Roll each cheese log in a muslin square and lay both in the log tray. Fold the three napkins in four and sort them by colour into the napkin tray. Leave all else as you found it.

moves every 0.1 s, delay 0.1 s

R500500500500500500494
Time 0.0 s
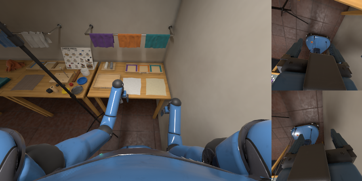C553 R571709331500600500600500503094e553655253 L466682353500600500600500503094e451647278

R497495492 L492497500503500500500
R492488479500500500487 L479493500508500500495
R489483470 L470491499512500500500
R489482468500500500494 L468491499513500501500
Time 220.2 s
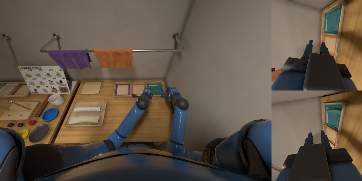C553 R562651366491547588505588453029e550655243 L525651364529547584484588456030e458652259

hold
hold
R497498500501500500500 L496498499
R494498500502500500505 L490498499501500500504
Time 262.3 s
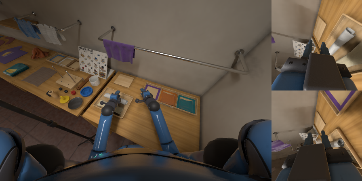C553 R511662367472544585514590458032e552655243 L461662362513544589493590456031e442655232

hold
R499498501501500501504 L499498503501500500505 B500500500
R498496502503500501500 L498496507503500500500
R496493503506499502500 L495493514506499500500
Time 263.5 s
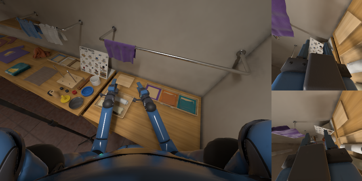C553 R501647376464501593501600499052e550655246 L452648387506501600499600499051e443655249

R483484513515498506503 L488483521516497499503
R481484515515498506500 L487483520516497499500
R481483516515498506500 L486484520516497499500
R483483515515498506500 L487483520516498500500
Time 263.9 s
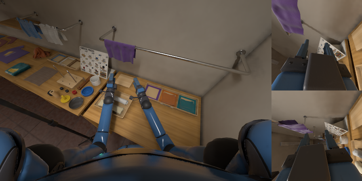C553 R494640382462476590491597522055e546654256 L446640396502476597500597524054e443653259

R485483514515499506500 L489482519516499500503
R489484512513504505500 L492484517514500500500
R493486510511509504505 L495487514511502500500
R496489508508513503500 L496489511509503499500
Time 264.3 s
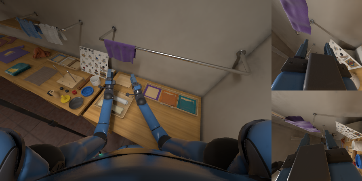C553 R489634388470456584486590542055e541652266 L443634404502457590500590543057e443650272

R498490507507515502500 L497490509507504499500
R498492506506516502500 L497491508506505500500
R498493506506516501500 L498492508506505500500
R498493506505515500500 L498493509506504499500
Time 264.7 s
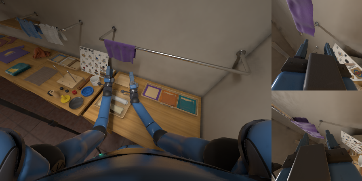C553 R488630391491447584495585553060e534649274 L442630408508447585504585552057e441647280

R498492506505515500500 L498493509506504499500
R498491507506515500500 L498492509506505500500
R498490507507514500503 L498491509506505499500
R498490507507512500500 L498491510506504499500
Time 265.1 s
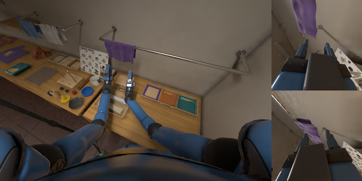C553 R487627393507440580506580559060e527644281 L441627411512440579509580559057e440644286

R500491507506509499500 L499490510506502499500
R501491506504505499500 L500491508505501499500
R502493505503502500503 L502493505503501500500
R501496502502501500495 L502495502
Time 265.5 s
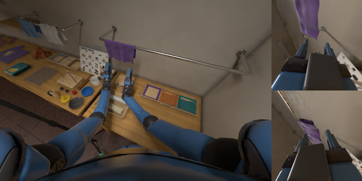C553 R487623396516434573514575565063e520636291 L441623415514434574512575565057e439637297

R500498500
hold
hold
hold
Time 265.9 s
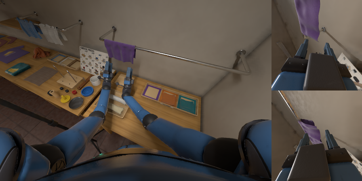C553 R487623397516433573515574565058e520636292 L441623416514434574512575565057e439637297

L500500500
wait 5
R500500499
hold
hold
hold
R501496503 L501496503
R502492506500500500503 L501492506501500500503
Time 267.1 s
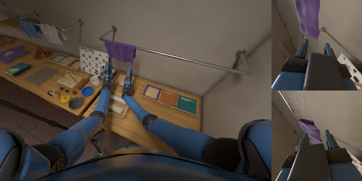C553 R487623396516433573515574565058e520636292 L441623416514434574512575565057e439636297

R502488509 L502488509
R502486511500500500497 L503487511500500500497
R503485512 L503485511
R503485512500500500493 L503485511
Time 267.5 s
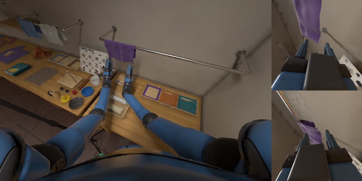C553 R488618400516433573515574565061e520635293 L442618419514433573512574566058e439634301

R502487509 L503487509
R501491506 L502490507
R501495503 L501495503
hold
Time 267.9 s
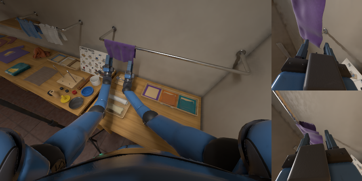C553 R489613404516433573515574565054e520633296 L443613424514433573512575566054e439631304

hold
R500500500500500500460 L500500499500500500460
R500500500500500500460 L500500500500500500460
R500499500500500500460 L500500500500500500460
hold
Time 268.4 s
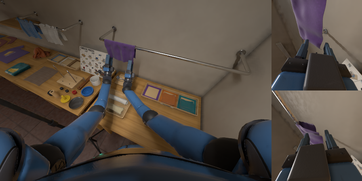C553 R489613405516433573515574565046e520633296 L443613424514433573512575566054e439631304

R500500499500500500461
R500500499 L500499500500500500460
L500499500500500500473
hold
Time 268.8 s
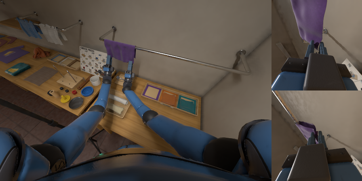C553 R489613405516433573515574565014e520633296 L443613424514433573512575566014e439631304

hold
hold
hold
hold
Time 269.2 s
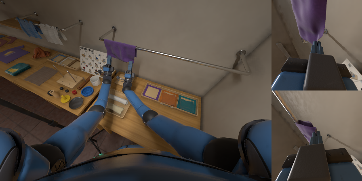C553 R489613405516433573515574565002e520633296 L443613424514433573512575565002e439631304

hold
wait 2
L500500499
hold
hold
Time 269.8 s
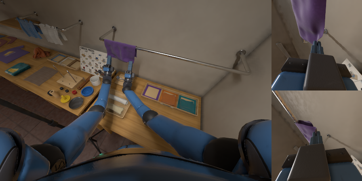C553 R489613405516433573515574565002e520633296 L443613424514433573512575565002e439631304

L500499499
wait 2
R500499498500499500500 L500499498
R499499496500497500500 L499499495500499500500
R499498492500494500500 L498499491500497500500
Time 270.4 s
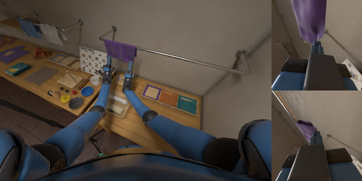C553 R489612404515433573514574565002e521634295 L443612423514433573512575566002e439632302

R499498489499492500500 L497498487499495500500
R499497486499489500500 L497497483499494500500
R499497483499487500500 L496497480499494500500
R500497481498486500500 L496497477498494500500
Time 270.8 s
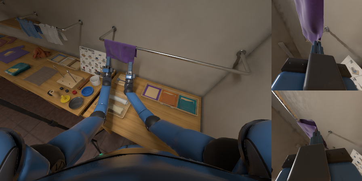C553 R488612399504434575504575566002e527642286 L441612417509435575507576565002e441640293

R501497480498485500500 L497497476498494500500
R501498480498485500500 L497498475498495500500
R501499481497486500500 L498498474497496500500
R503499481497486499500 L498499474497496500500
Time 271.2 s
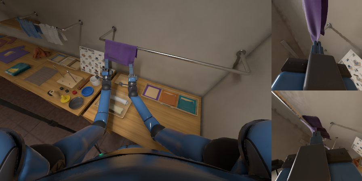C553 R488611392490437577492578563002e533647277 L440611408503437578502578563002e441646283

R504499481497486499500 L499499475497497500500
R505500481497486499500 L501499474496498500500
R507500480496488498500 L502500472496498500500
R507500479495492498500 L503500472495498500500
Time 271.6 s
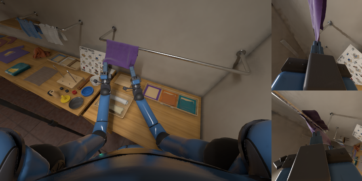C553 R490611383470442576480581554002e542652265 L440611395499443582499582557002e442652266

R507499479494496498500 L503499472494499500500
R506500479493498497500 L503500472493500500500
R506501479493499497500 L503501473492501500500
R505501479492499496500 L504501473490501500500
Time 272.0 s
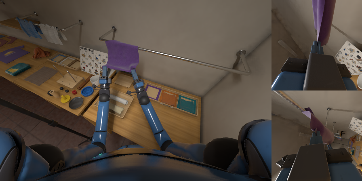C553 R493611374464451579480587545002e547655254 L441611383499451587499587549002e443655251

R506502480491499496500 L504502473489501500500
R506502480490499496500 L504502473490500500500
R506503479490499496500 L505502473490501500500
R507504478491499495500 L505503473490502500500
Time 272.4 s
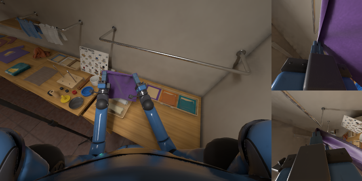C553 R495612365460465585485594531002e551655244 L443612371500465594499594535002e443655237

R507504478491499495500 L506504473490502500500
R507505478491499496500 L507505473490501500500
R507507477491500496500 L506507473490501500500
R508508477492500496500 L507508473490502500500
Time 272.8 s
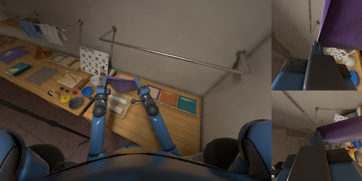C553 R499614355457480588492598518002e556654234 L446614358502480598500598520002e443653224

R508508478492499496500 L507508474491503500500
R507508481493499496500 L506507478492502500500
R506506485494500497500 L505506483493501500500
R504504490496500498500 L503505489496501501500
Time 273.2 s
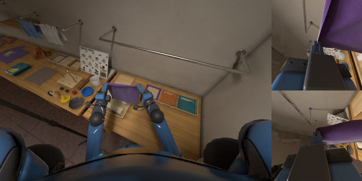C553 R502617346456493589498600507002e560653227 L449617348505493600500600507002e441651215

R502503494497500499500 L502504494498501501500
hold
L500500499499500500500
hold
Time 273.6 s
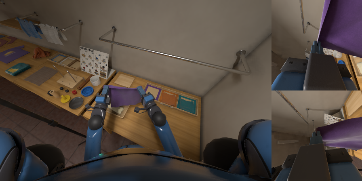C553 R502618344456497590499600503002e561652225 L450619345506497600499600504002e441650212

hold
hold
hold
B500500493
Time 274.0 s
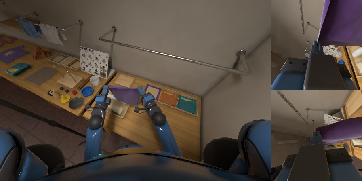C553 R502618344456497590499600503002e561652225 L450618345506497600499600503002e441650212

B500499479
B499498464
B499497450
B499497440
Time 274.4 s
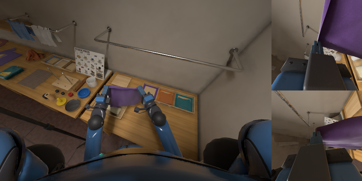C553 R503619344456497590499600503002e562652224 L450619345506497600499600503002e442650213

B499497434
B499497434
L499500500 B499497438
B499497446
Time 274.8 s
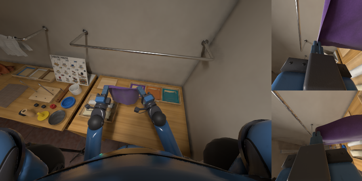C553 R502618344456497590499600503002e561652224 L450618345506497600499600503002e441650214

B499498459
B500499475
hold
hold
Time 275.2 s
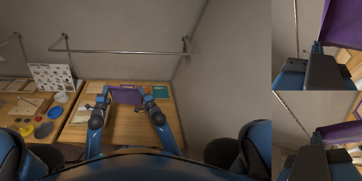C553 R502618344456497590499600503002e560652225 L450618345506497600499600503002e441650213

hold
hold
hold
hold
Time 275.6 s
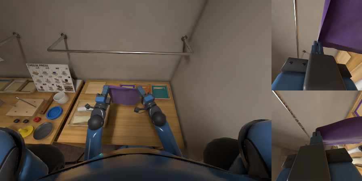C553 R503618344456497590499600503002e561652225 L450619345506497600499600503002e441650212

R503501498 L503501498
R506502495499501500500 L506503496499502499500
R510505491498503499500 L510505492498504499500
R515508488498504499500 L514508489497504500500
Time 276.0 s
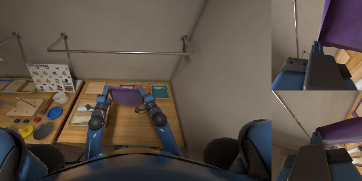C553 R504619342457498590499600502002e562651222 L452620344508498600500600502002e440649210

R517511486497504499500 L517511487497504501500
R516513485496505498500 L517513486496504501500
R512516485495505498500 L513515486495503500500
R508519485495505498500 L509518486495502500500
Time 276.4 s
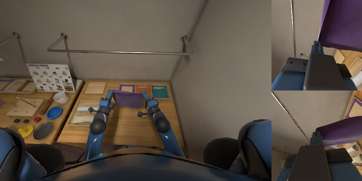C553 R511625336463503593501600497002e568648213 L458625338514503599499600497002e435646205

R505522486495505498500 L505521486494501501500
R502523487494505498500 L502522487494500501500
R500522489494505498500 L500522489494499501500
R500520491495505498500 L499521490494498501500
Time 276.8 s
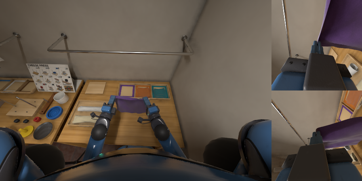C553 R513634330470512595504599488002e577645211 L460634332515512598498599488002e431643198

R500515494496505499500 L499516493495498500500
R503500502500501500500 L503494504501501500500
hold
L501494503
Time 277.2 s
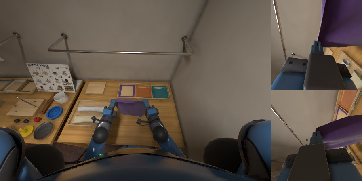C553 R513636330472513595504599487002e577645212 L460636331514514598498599486002e431643198

hold
hold
hold
hold
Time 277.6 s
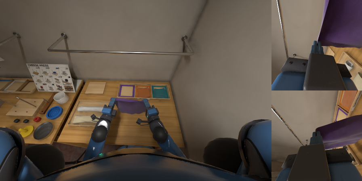C553 R513636330472513595504599487002e577645212 L460636332514514598498599486002e432643198

hold
hold
hold
hold
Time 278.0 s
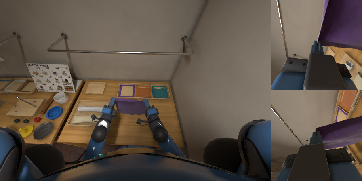C553 R513636330472513595504599487002e577645212 L460636332514514598498599486002e432643198

hold
hold
hold
hold
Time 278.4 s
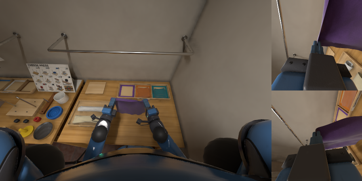C553 R513636330472513595504599487002e577645212 L460636332514514598498599486002e432643198

hold
hold
hold
hold
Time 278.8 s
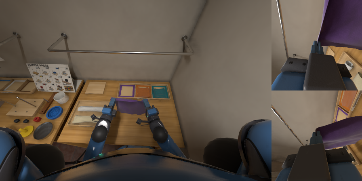C553 R513636330472513595504599487002e577645212 L460636332514514598498599486002e432643198

hold
hold
R501501500499498500500 L501501500
R501503500499497500500 L501502501
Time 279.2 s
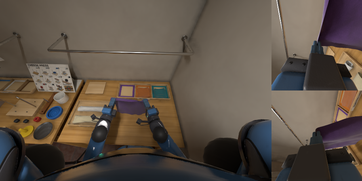C553 R513636330472514595504599487002e577645211 L460636332514514598498599486002e432643198

R501505500499495500500 L500505501500499500500
R501507500498493500500 L499508501499499500500
R501514501497494499500 L498515502497499501500
R501521503495496498500 L498521504494499501500
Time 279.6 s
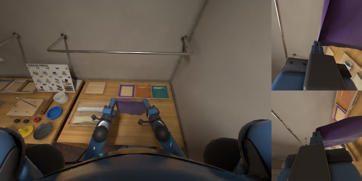C553 R513639330464516592505599485002e572644207 L460639332513515598498599485002e431643199

R501522508493501497500 L500522509492499501500
R502520514492506497500 L500519514492498501500
R502515520492509498500 L500514520492497501500
R502510524493511498500 L499509525492497501500
